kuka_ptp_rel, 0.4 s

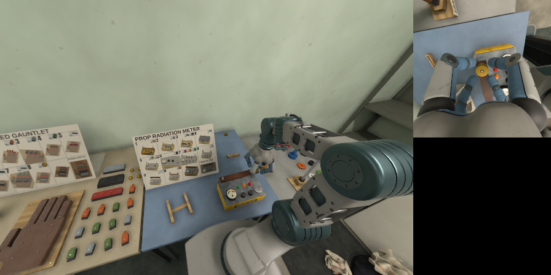R joints 81 -73 -8 128 -1 60 -134, 347 -200 147, 0 1 -100, -59 81 1, 42, tips 0 -31 158, 30 0 157, 0 31 158, -31 0 158. Torso joints 591. Base. Camera 20 142 724, 71 -19 -68, -25 -97 0

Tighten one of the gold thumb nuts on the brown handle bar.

PTP_REL {A1 0.54, A2 -0.55, A3 0.62, A4 0.07, A5 -0.03, A6 -0.78, A7 -17.85}
GRIP(42.0)
